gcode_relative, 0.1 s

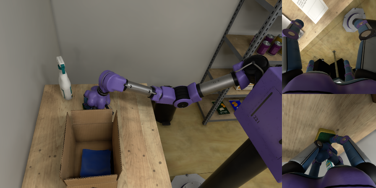R 802 -400 43, 41 -10 -91, 88 -22 42, 0, tips 0 23 142, 14 2 178, 0 -25 101, -14 3 179. L 444 406 299, 0 0 -100, 0 -100 0, 195, tips 0 110 179, 110 0 179, 0 -110 179, -110 0 179. Camera 781 300 940, -24 -64 -73, -97 21 13

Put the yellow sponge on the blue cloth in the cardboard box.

T1 G91 G1 X0.1 Y0.3 Z-0.1 A0.0 B0.0 C0.0 S0.3
T1 M100 (thumb) 0.0 0.3 1.4
